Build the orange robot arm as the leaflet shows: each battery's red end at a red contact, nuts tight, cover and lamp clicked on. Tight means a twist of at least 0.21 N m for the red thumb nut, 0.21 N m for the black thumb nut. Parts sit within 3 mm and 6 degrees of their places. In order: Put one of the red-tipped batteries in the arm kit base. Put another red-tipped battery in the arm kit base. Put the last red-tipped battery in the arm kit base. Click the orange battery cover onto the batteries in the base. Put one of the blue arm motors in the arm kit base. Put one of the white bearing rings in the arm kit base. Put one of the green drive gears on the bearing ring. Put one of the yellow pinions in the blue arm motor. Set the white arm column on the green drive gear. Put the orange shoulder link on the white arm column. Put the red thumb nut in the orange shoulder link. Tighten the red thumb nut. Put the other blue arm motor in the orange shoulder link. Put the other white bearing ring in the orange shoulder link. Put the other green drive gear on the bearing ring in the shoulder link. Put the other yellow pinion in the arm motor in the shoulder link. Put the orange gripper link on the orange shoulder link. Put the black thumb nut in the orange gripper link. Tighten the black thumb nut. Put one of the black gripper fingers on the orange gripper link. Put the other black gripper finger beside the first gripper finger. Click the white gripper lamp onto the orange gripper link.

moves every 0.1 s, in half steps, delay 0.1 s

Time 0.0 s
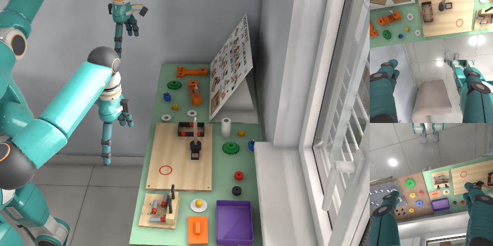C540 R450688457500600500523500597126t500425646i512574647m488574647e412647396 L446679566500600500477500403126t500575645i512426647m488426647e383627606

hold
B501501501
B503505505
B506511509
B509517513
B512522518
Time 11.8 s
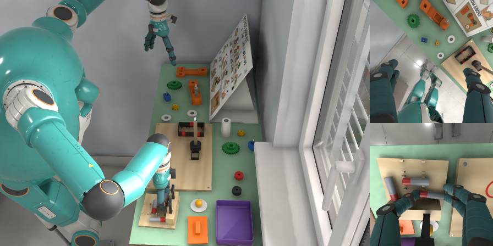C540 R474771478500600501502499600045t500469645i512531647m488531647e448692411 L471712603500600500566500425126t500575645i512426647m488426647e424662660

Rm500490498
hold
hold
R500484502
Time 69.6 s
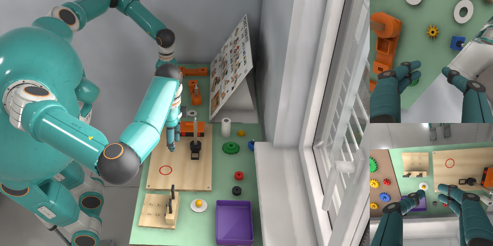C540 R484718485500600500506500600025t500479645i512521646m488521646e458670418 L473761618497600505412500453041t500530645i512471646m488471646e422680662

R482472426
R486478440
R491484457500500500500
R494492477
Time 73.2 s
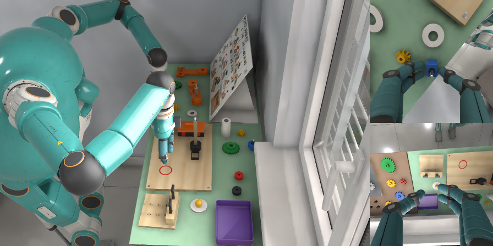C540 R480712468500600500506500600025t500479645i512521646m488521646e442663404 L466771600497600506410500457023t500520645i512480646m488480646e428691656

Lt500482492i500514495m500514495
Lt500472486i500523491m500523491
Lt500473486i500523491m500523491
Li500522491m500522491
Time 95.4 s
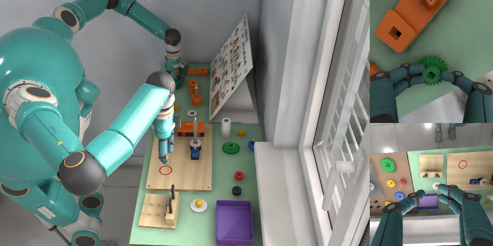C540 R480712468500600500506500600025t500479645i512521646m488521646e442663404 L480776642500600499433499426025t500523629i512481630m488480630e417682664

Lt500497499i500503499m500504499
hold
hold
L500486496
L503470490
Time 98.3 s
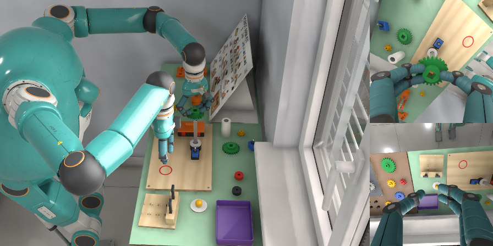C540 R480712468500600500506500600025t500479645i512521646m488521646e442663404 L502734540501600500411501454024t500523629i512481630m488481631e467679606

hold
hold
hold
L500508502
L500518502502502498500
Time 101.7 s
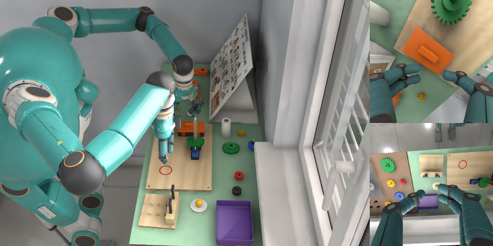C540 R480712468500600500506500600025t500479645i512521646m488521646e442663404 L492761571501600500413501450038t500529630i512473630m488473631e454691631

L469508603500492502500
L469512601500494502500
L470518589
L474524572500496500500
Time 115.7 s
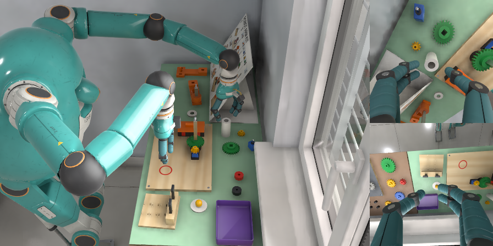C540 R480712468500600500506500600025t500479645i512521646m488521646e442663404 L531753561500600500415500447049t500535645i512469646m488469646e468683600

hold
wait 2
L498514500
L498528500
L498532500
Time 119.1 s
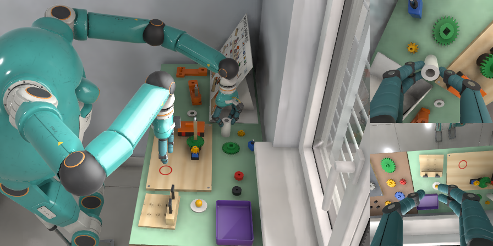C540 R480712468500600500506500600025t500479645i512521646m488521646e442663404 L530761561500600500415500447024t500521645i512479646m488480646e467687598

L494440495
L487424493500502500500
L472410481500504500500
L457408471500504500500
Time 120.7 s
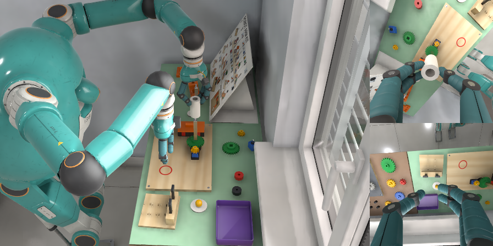C540 R480712468500600500506500600025t500479645i512521646m488521646e442663404 L501719539502600500411502455024t500521645i512479646m488480646e467665606

L500500500
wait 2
L500508500
L500518500
L500524500
L500526500
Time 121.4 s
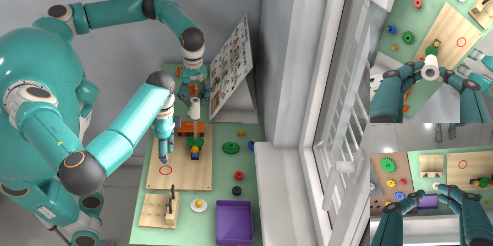C540 R480712468500600500506500600025t500479645i512521646m488521646e442663404 L501721539502600500411501455024t500521645i512479646m488480646e467666606

L500524500502500500500
L500518500
L500516500
L498522502
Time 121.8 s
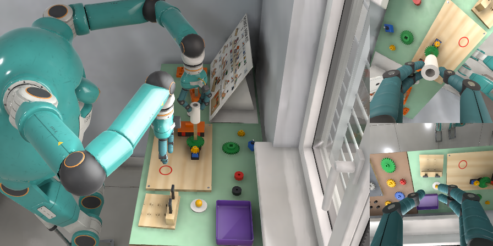C540 R480712468500600500506500600025t500479645i512521646m488521646e442663404 L501726539502600501411502455024t500521645i512479646m488480646e467668606

L498532500
L500540500
L502554500
L502564500
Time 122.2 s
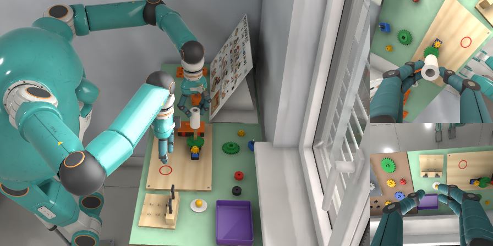C540 R480712468500600500506500600025t500479645i512521646m488521646e442663404 L501732539502600501411502455024t500521645i512479646m488480646e467672606

L500556500
L498542500
L498528500
L498520500
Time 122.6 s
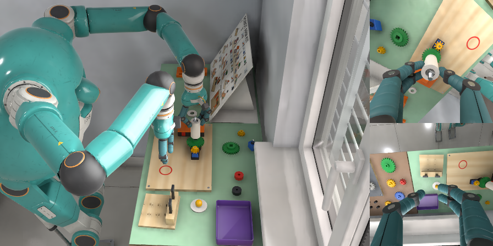C540 R480712468500600500506500600025t500479645i512521646m488521646e442663404 L501744539502600501411502455024t500521645i512479646m488480646e467678605

L500510500
hold
hold
Lt500490497i500509498m500508498
Lt500497499i500503499m500503499
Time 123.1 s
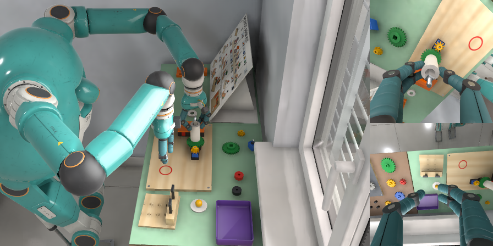C540 R480712468500600500506500600025t500479645i512521646m488521646e442663404 L501747539502600501411502455025t500521645i512479646m488479646e467680605

Lt500501500i500499500m500499500
Lt500502500i500498500m500498500
Lt500503500i500497500m500497500
Lt500504500i500496500m500496500
Lt500512500i500488500m500487500
Lt500514500i500487500m500486500
Li500489500
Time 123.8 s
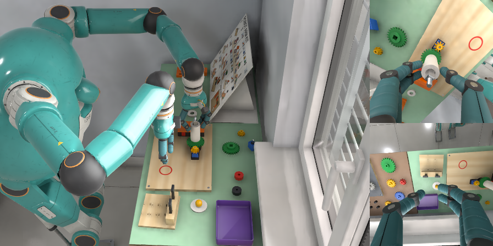C540 R480712468500600500506500600025t500479645i512521646m488521646e442663404 L501747539502600501411502455037t500528645i512473647m488473647e467680605

hold
hold
hold
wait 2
L500500504
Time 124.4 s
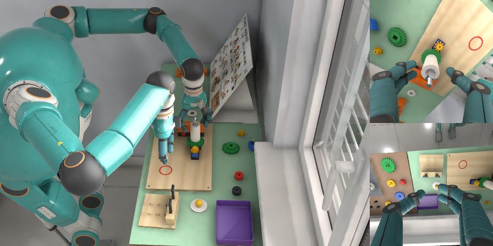C540 R480712468500600500506500600025t500479645i512521646m488521646e442663404 L501747539502600501411502455059t500539645i512462647m488463646e467680605

L501496532500502500500
L501494564500504500500
L500500591500506500500
L499510602500508500500
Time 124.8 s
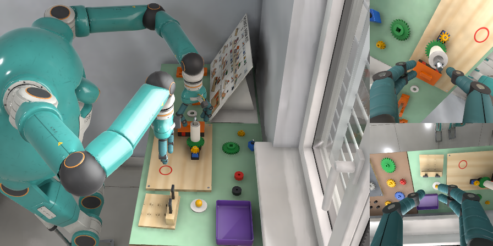C540 R480712468500600500506500600025t500479645i512521646m488521646e442663404 L501746549502600501410502456059t500539645i512462647m488463646e466679612

L500514609500510502500
L502512609500512502500
L500512609500514500500
L498514608500514500500
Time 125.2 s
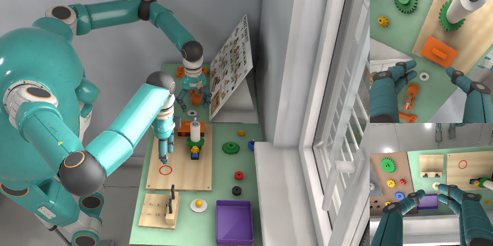C540 R480712468500600500506500600025t500479645i512521646m488521646e442663404 L501749572502600500407501464059t500539645i512462647m488463646e458678629

L500516609500514502500e455490562
L504518609500514502500e456490554
L504518611500514502500e457492548
L502516613500512500500
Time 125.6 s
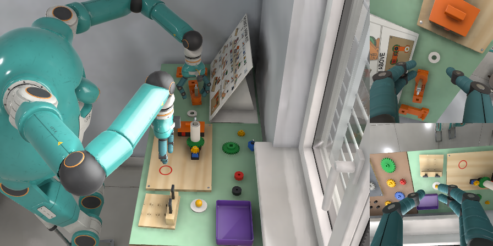C540 R480712468500600500506500600025t500479645i512521646m488521646e442663404 L501752596501600500403501474059t500539645i512462647m488463646e448677643

L500516611502512500500
L500518611502512500500
L500518609500512500500
L501518607500510502500
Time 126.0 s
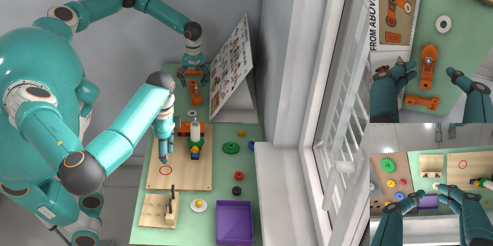C540 R480712468500600500506500600025t500479645i512521646m488521646e442663404 L501756620500600500401500483059t500539645i512462647m488463646e438676652

L502520593500508500500
L500524574500506500500
L499530550502504500500
L501530530
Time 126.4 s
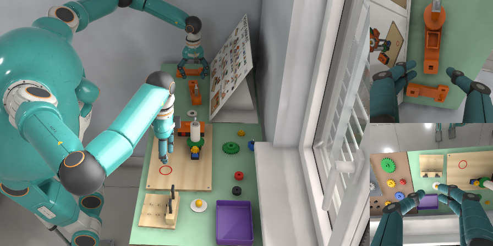C540 R480712468500600500506500600025t500479645i512521646m488521646e442663404 L501761639500600499401500488059t500539645i512462647m488463646e433677656

L501520512
L500506504
hold
hold
hold
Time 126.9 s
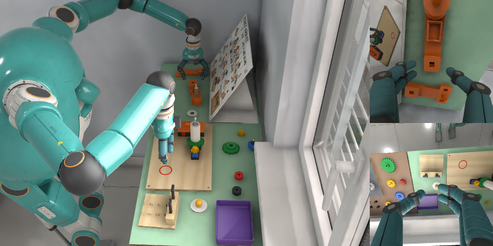C540 R480712468500600500506500600025t500479645i512521646m488521646e442663404 L501764641500600500401500489059t500539645i512462647m488463646e433679656

L500516498
L498530498500502500500
L498532500
L500524500
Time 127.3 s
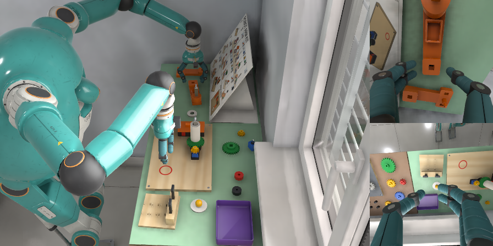C540 R480712468500600500506500600025t500479645i512521646m488521646e442663404 L500768641500600500401500490059t500539645i512462647m488463646e433681655

L500520500
L500516500
L500510500
L500506500
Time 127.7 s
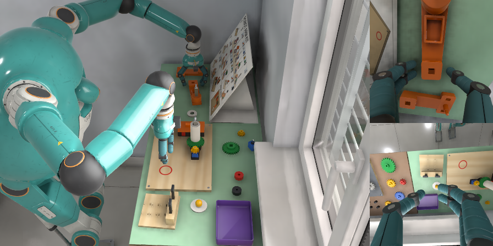C540 R480712468500600500506500600025t500479645i512521646m488521646e442663404 L501772641500600500401500490059t500539645i512462647m488463646e434683655

hold
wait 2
Lt500492500i500508500m500508500
Lt500488500i500512500m500512500
Lt500488500i500512500m500512500
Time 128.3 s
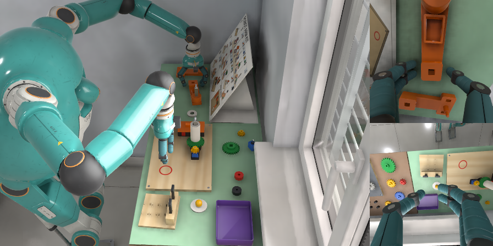C540 R480712468500600500506500600025t500479645i512521646m488521646e442663404 L501773641500600500401500490057t500537645i512463647m488464647e434684655

Lt500498500i500502500m500502500
Lt500488497i500510498m500509498
Lt500477492i500517495m500518495
Lt500470487i500524492m500524492
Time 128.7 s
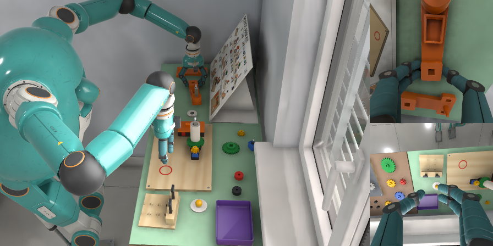C540 R480712468500600500506500600025t500479645i512521646m488521646e442663404 L501773641500600500401500490038t500528645i512473647m488473646e434684655

Lt500472488
Lm500523492
Lt500474490m500522493
Lt500475490i500522493
Li500521493m500521493
Lt500476491
L500492500
L500476498
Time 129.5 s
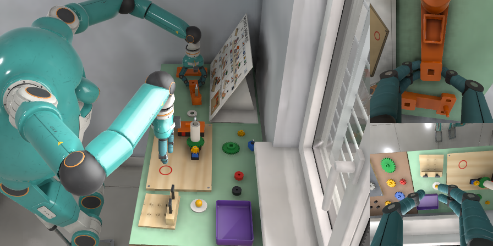C540 R480712468500600500506500600025t500479645i512521646m488521646e442663404 L501773641500600500401500490034t500525644i512474646m488474646e434684655

L501452494
L501430488t500477491i500520494m500520494
L501420470e497456506
L500424442500502500500e506460499
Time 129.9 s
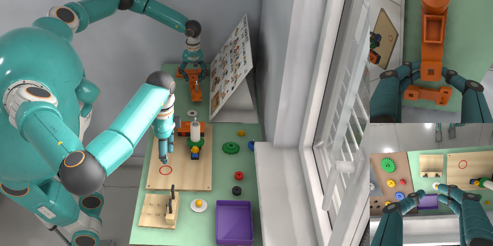C540 R480712468500600500506500600025t500479645i512521646m488521646e442663404 L501763640500600500401500490034t500525644i512474646m488474646e432679656

L499436419500504502500e513472491
L500448407498504502500e522482484
L500456401498504500500
L499462399500504500500
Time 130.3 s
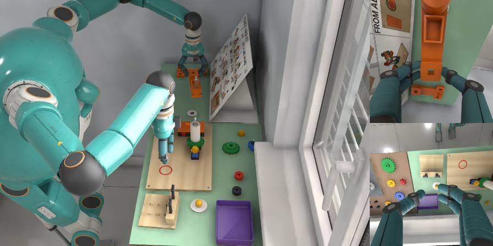C540 R480712468500600500506500600025t500479645i512521646m488521646e442663404 L501749624500600500400500492034t500525644i512474647m488474646e435672654

L498462401500504500500
L498462401500506500500
L500460401500506500500
L500458403498504502500
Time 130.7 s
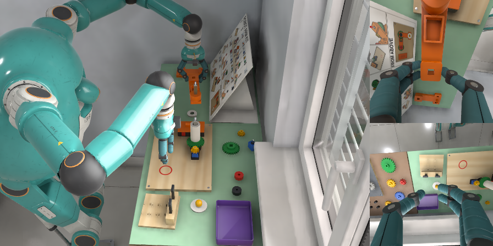C540 R480712468500600500506500600025t500479645i512521646m488521646e442663404 L501741603500600501400501496034t500525644i512474647m488474646e443670648

L500458403498504502500
L503460400500506500500e546484443
L503462398500506500500
L503460400498504500500
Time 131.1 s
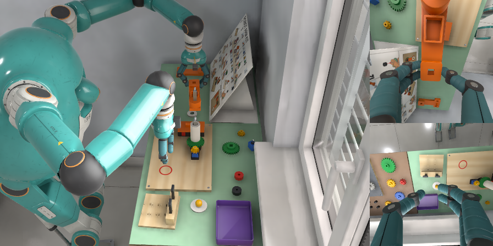C540 R480712468500600500506500600025t500479645i512521646m488521646e442663404 L501732581500600501400500499034t500525644i512474647m488474646e453668637

L501458400498504500500
L499460399500504500500
L499468399500504500500
L498476401500504500500
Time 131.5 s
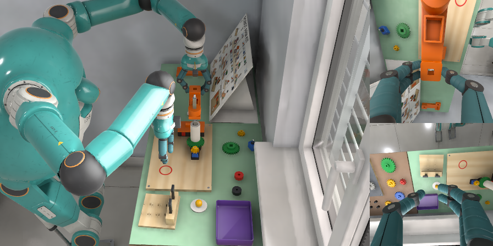C540 R480712468500600500506500600025t500479645i512521646m488521646e442663404 L502723559500600501400500502034t500525644i512474647m488474646e462665622

L499498413
L501530438498502498500
L502550466
L500548486
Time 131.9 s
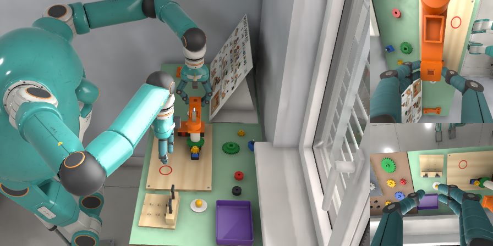C540 R480712468500600500506500600025t500479645i512521646m488521646e442663404 L502723541500600501400500504034t500525644i512474647m488474646e467666607

L500532498t500478492m500519494
L500514500
hold
hold
